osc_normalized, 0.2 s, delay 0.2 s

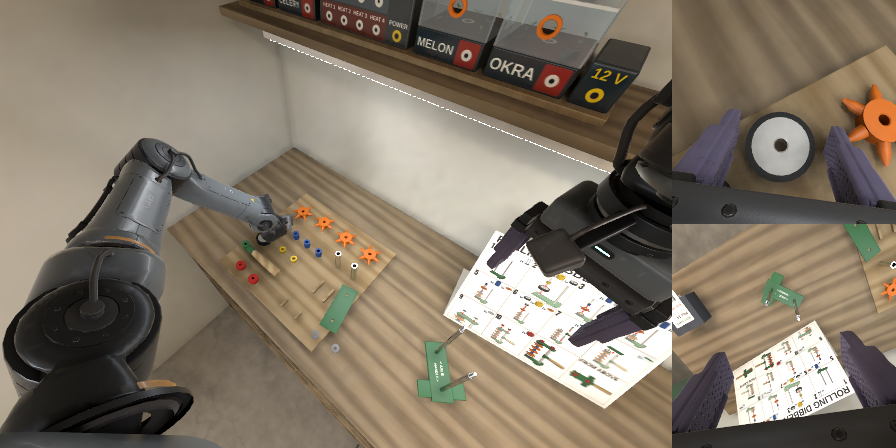R 460 54 547, 0 0 -100, 0 100 0, 94. L 359 715 31, 27 65 -71, 92 -39 0, 74. Base. Camera 200 63 838, 32 52 -79, 85 -53 0

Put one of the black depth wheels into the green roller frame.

[0.000, 0.000, 0.000, 0.000, 0.000, 0.000, -1.00, -0.004, 0.000, -0.003, 0.000, 0.000, 0.000, 0.06, 0.000, 0.000, 0.000]
